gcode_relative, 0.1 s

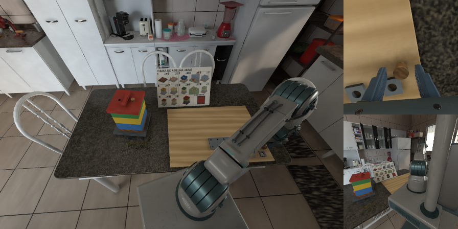R 179 -561 42, 0 0 -100, -39 -92 0, 44. Base. Camera -4 125 838, 60 -21 -77, -33 -95 0

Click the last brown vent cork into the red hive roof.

G91 G1 X0.1 Y0.2 Z-0.3
